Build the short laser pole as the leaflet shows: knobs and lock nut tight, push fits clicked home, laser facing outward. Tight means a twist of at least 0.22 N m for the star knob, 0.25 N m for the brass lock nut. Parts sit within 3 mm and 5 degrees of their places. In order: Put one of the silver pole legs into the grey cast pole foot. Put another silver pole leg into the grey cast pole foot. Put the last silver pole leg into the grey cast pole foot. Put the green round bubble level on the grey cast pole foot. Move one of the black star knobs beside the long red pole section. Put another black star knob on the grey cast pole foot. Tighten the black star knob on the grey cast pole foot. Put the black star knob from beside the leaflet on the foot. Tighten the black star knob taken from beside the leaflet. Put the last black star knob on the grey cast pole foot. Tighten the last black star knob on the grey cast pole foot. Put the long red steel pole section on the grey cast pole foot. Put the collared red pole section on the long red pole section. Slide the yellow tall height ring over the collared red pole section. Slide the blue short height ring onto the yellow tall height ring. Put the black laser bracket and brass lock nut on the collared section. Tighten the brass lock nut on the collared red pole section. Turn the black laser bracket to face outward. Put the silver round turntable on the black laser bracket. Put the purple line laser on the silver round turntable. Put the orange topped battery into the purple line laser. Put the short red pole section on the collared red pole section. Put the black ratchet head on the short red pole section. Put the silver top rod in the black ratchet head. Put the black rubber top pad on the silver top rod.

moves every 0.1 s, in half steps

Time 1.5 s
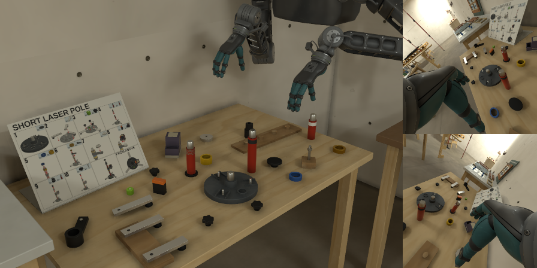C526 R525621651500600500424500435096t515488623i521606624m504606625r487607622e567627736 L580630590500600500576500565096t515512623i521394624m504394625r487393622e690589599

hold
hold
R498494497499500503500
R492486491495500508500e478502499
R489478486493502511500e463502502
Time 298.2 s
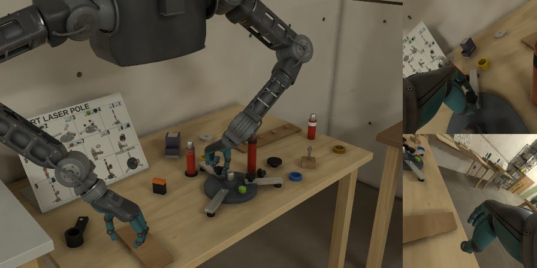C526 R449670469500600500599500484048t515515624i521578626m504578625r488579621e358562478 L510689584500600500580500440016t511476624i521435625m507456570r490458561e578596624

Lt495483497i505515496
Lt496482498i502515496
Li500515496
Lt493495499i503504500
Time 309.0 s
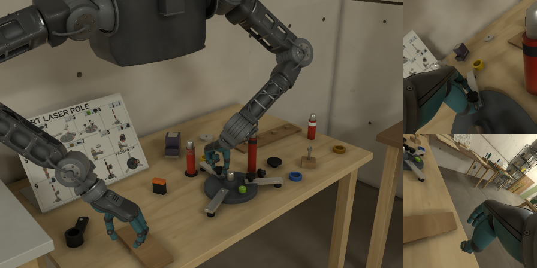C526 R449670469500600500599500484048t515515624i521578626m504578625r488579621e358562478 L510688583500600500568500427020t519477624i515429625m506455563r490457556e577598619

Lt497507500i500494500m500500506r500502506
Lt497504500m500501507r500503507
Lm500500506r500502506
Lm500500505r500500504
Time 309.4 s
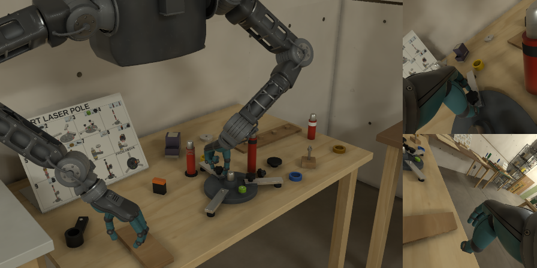C526 R449670469500600500599500484048t515515624i521578626m504578625r488579621e358562478 L510688583500600500568500426027t516483624i515424625m506456571r490460564e577598619

Lr500500503
Lm500500502
Lr500500501
hold
L500488500
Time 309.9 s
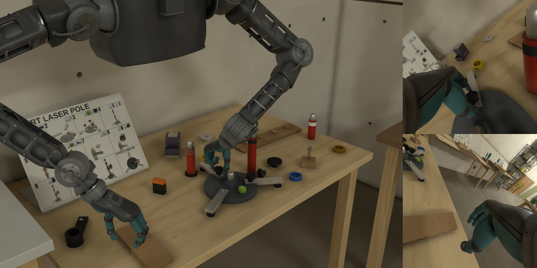C526 R449670469500600500599500484048t515515624i521578626m504578625r488579621e358562478 L510688583500600500568500426027t516483624i515424625m506456574r490460566e577598619

L501466502500498500500
L512450500500490500500
L523444495500480500500
L532452492500472500500
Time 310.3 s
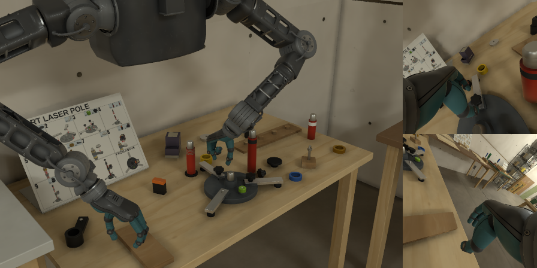C526 R449670469500600500599500484048t515515624i521578626m504578625r488579621e358562478 L513677582500600500575500434027t515483624i515424625m506456574r490460566e580593623

L537472491500468500500
L540488492501466502500
L541494493501464502500
L541494493500466500500
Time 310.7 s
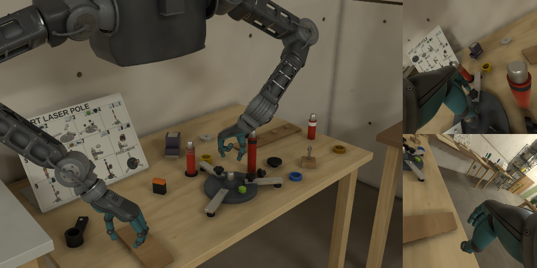C526 R449670469500600500599500484048t515515624i521578626m504578625r488579621e358562478 L522674581500600500590500456027t515483624i515424625m506456574r490460566e583584631

L541494493500466500500
L538494493500466500500
L538496493500466500500
L537498496498466501500
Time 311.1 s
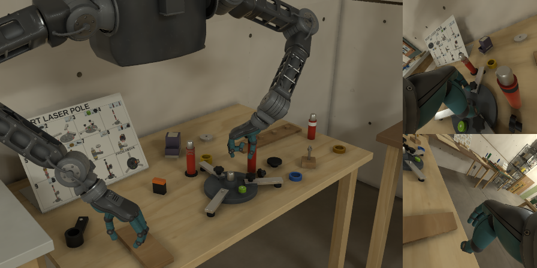C526 R449670469500600500599500484048t515515624i521578626m504578625r488579621e358562478 L530673579500600500598500480027t515483624i515424625m506456574r490460566e584578638

L538500500497466499500
L537504503499466498500
L536506506500464500500
L535506507500464500500
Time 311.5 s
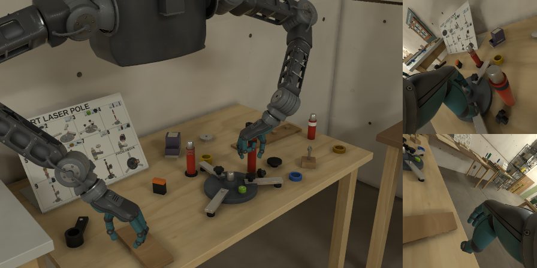C526 R449670469500600500599500484048t515515624i521578626m504578625r488579621e358562478 L538674580500600500600500507027t515483624i515424625m506456574r490460566e584571644

L536506508500466500500
L534512509500466500500
L529520513500466500500
L524530520500466500500
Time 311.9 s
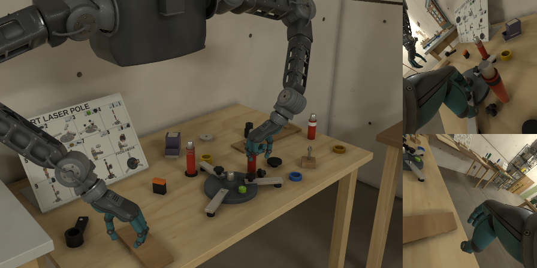C526 R449670469500600500599500484048t515515624i521578626m504578625r488579621e358562478 L545677582500600500595500532027t515483624i515424625m506456574r490460566e583566648

L521540527500466500500
L518540529500470500500
L514532522500478500500
L507522512499486498500
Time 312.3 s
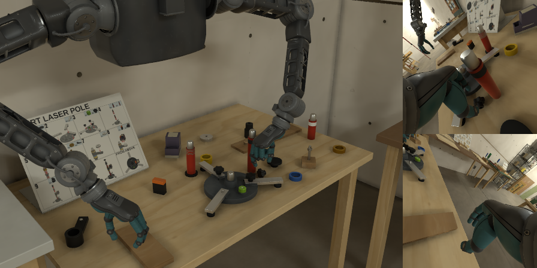C526 R449670469500600500599500484048t515515624i521578626m504578625r488579621e358562478 L549685588500600500586500551027t515483624i515424625m506456574r490460566e582566650

L502510503
hold
hold
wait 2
L500506500501502502500
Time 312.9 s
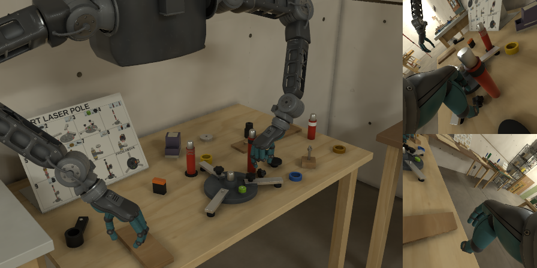C526 R449670469500600500599500484048t515515624i521578626m504578625r488579621e358562478 L549686588500600500586500552027t515483624i515424625m506456574r490460566e582566650

L500514500
L500522500498504501500
L500528500
L502532499500504500500
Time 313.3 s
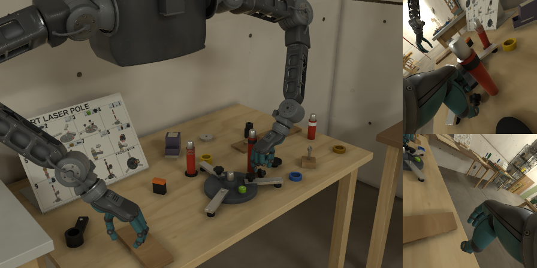C526 R449670469500600500599500484048t515515624i521578626m504578625r488579621e358562478 L549691588499600499587501550027t515483624i515424625m506456574r490460566e581570649

L500530500
L500522500
L500514500
hold
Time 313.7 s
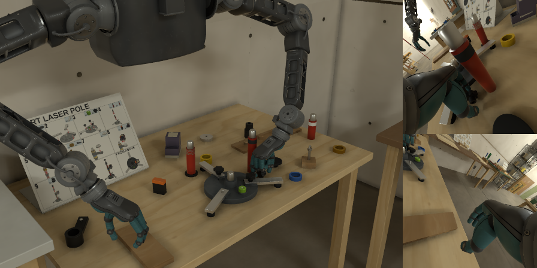C526 R449670469500600500599500484048t515515624i521578626m504578625r488579621e358562478 L549695588499600500587501549027t515483624i515424625m506456574r490460566e581574647

L500502500
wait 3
Lt500495500i500505500
hold
hold
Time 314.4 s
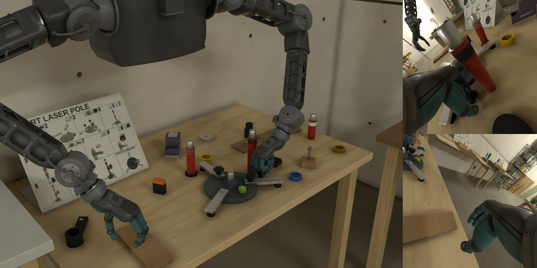C526 R449670469500600500599500484048t515515624i521578626m504578625r488579621e358562478 L549695588499600500587501549022t516479624i515427625m506456574r490460566e581574647

Lt500497500i500505500
Lt500497500
Li500505500
Lt499497500i500505500
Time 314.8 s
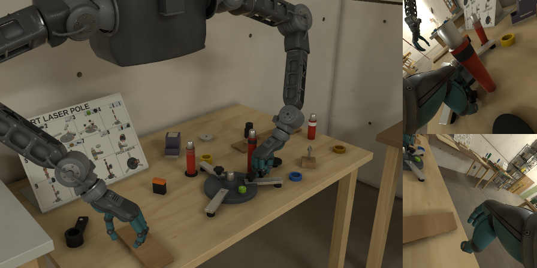C526 R449670469500600500599500484048t515515624i521578626m504578625r488579621e358562478 L549695588499600500587501549017t516476624i515432625m506456574r490460566e581574647

Lt499496500i500505500
Li500505500
Lt500496500i500505500
Lt501500500i500501500
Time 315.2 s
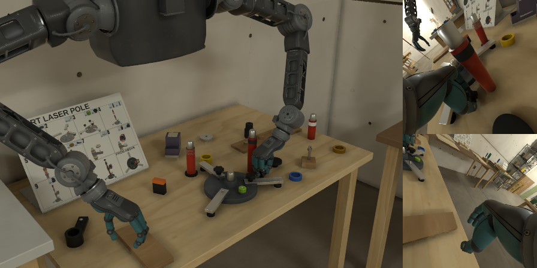C526 R449670469500600500599500484048t515515624i521578626m504578625r488579621e358562478 L549695588499600500587501549011t515473624i515437626m506456574r490460566e581574647

Lt501496499i501505498r500500499
Lt501491498i502509497m500500497r500500497
Lt500488497i501511497
Lm500500497r500500497
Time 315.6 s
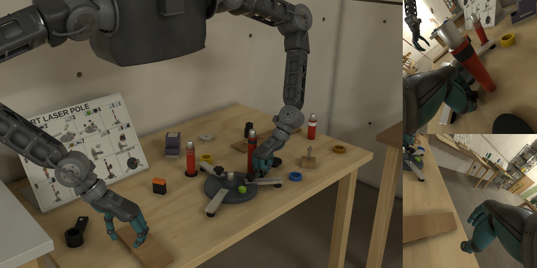C526 R449670469500600500599500484048t515515624i521578626m504578625r488579621e358562478 L549695588499600500587501549010t515472624i516438625m506456572r490460563e581574647

Lm500500497r500500497
Lt501489497m500500497
Li502511496m500500497r500500497
hold
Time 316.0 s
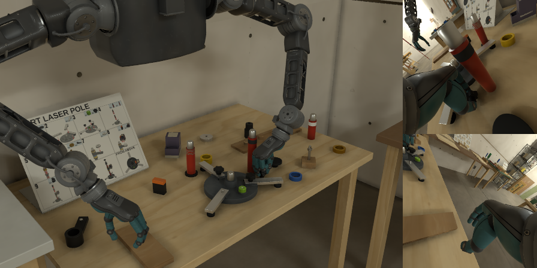C526 R449670469500600500599500484048t515515624i521578626m504578625r488579621e358562478 L549695588499600500587501549009t515471624i515438625m506456568r490460560e581574647

Rt500499500i500501500 Lm500500497r500499497
Rt500494501i499508501m500490495r500494499
Rt500484501i496518501m501474480r500478488
Rt500477499i495520499m502469461r502463465 Lm500500497r500499499
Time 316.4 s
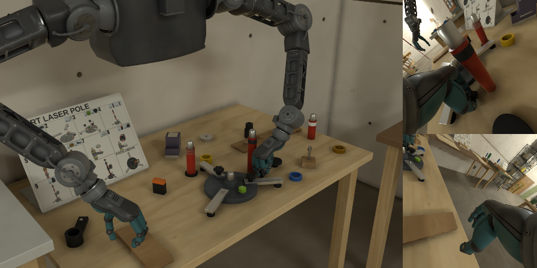C526 R449670469500600500599500484053t515508625i520588627m504565618r488569618e358562478 L549695588499600500587501549009t515471624i516438625m507456565r490459557e581574647

Rt501480498i496518497m502479458r502470456
Rm501492472r502487461
Rm500499489 Lm500499499r500499499
Rm500500496
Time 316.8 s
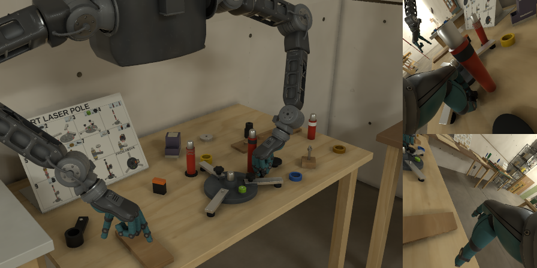C526 R449670469500600500599500484072t515488623i516606624m506544576r490540569e358562478 L549695588499600500587501549009t515471624i516438625m507456563r490458556e581574647

Rr500500497
Rt499511501i499483502 L502486499
L502464499
Rt500514501i500486501 L502438492500498500500
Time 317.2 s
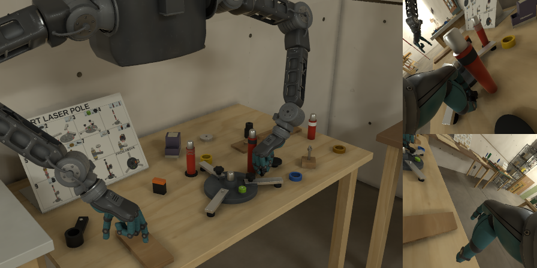C526 R449670469500600500599500484056t515497624i515592626m506544574r490540566e358562478 L549692588500600500587501549010t515471624i516438625m507455562r490457556e581571648

Rt500512500i500490500 L501418483500496500500
Rt500512500i500490500 L492416465498494504500
Rt500512500i500491500 L477428444494494509500
R501498502502504499500t500505500i500497500 L460448428491494512500
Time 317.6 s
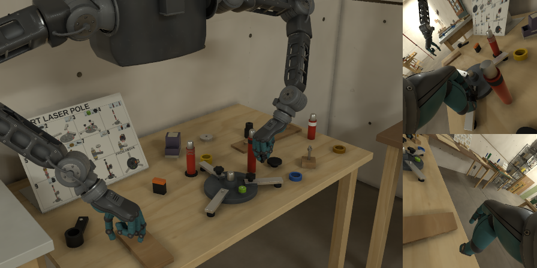C526 R449670469500600500599500484036t515511625i515580626m506544574r490540566e358562478 L547675580497600497585504552010t515471624i516438625m507455562r490457556e582562651

R503496508504510495500t500502500i500498500 L447466422489494516500e507524477
R506494517508518490500t500498500i500498500 L440478419486494518500
R509492522511526488500t501506499i501491498m500500499r500500499 L439484420484492519500
R510490524514530489500t500503500i500500499m500499500r500501500 L433494426485492521500
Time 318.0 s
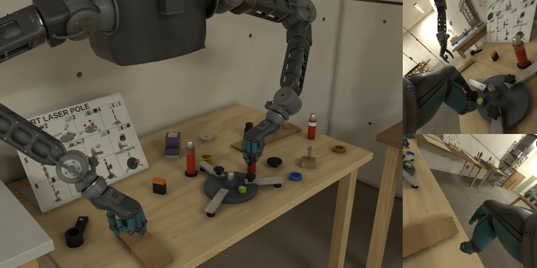C526 R450669473506600505596495471031t515514624i515575625m506544574r490540566e355564482 L534669562484598487581520555010t515471624i516438625m507455562r490457556e583570645

R510490524516530488500r500500501 L429500431483494522500
R511492521516530488500m500500501r500500501 L425504433482494523500
R512492523517530489500i500501501 L423508440482494523500
R513490525517528489500 L421510445482494523500e465576477
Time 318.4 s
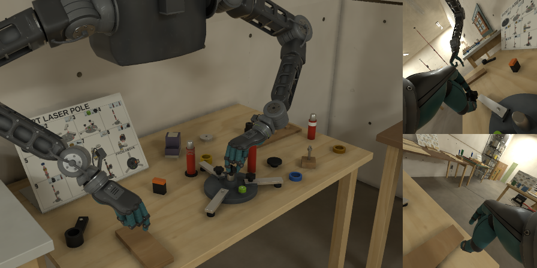C526 R453667478517597515586493449030t515516625i515578625m506544574r490540566e351569493 L517669547469591474573541555010t515471624i516438625m507455562r490457556e579585639

R512490523518528491500 L421512445483496525500e454578479
R510488524518528491500 L421514445483496525500e442582479
R510488524521528492500e490520549 L418516445483494525500t502489497i501510497e431580477
R509490525522528493500e493520545 L420520444485496521500
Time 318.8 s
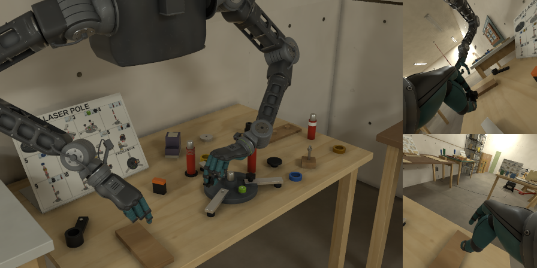C526 R456664484528593524573496431030t515516625i515577626m506544575r490540566e348575504 L499672535454580461562560550010t515471624i516438625m507455562r490457556e567603634

R511490521522528493500e495520545 L425526441487498517500
R512490523522528493500e496520547 L435528449490498514500
R512490528522526493500 L451522462494498509500
R516496533523526495500 L471514480
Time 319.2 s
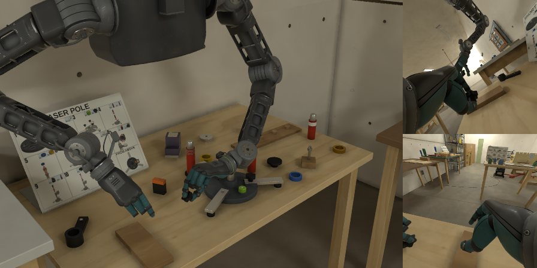C526 R459662489538587532557506418030t515516625i515577626m506544575r490540566e347579514 L485677523446571455554570546009t516471624i515438625m507455562r490457556e553615626

R523502537526526496500 L492504491498500501500
R534512547526524496500
R543524561524522497500 L501500502
R550532573524520497500
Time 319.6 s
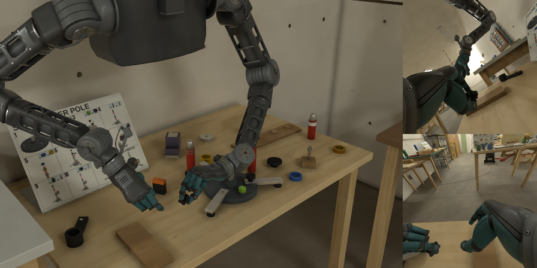C526 R466664500547579540541521411030t515516625i515577626m506544575r490540566e351590528 L483678522445570454554571545009t516471624i515438625m507455562r490457556e551616625

R552534576524520497500
R546530566521516499500
R533522550516512499500e532528548
R520512528509508499500
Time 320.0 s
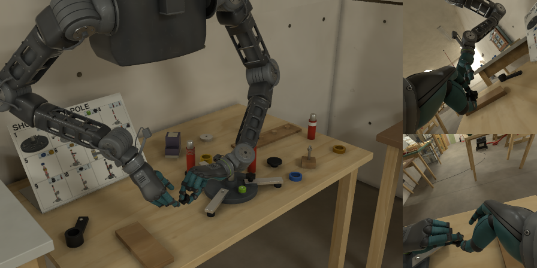C526 R476670515553571546530534411030t515516625i515577626m506544575r490540566e361599543 L484678522445570455554571545009t516471624i515438625m507455562r490457556e551616625

R506506510
hold
hold
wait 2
R501500502
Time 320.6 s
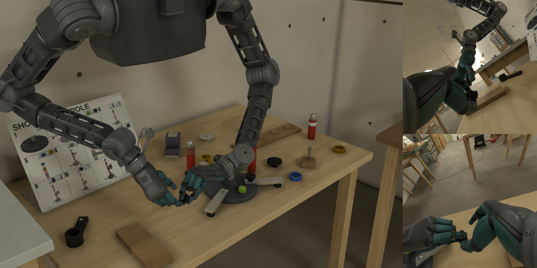C526 R477671516554571546529535411030t515516625i515577626m506544575r490540566e362600545 L483678522445570454554571545009t516471624i515438625m507455562r490457556e551616625

R503504505
R504508507
R505508508
R506506506
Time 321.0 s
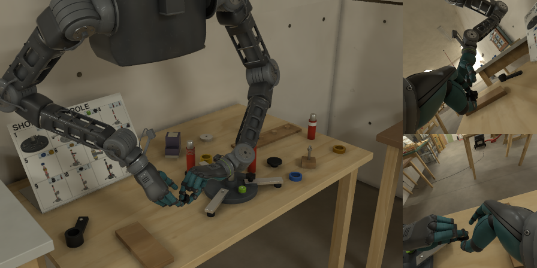C526 R478672518554571546529535411030t515516625i515577626m506544575r490540566e363601546 L483678522445570454554571545009t516471624i515438625m507455562r490457556e551616625

R506508506
R504508507
R504508507
R506508506
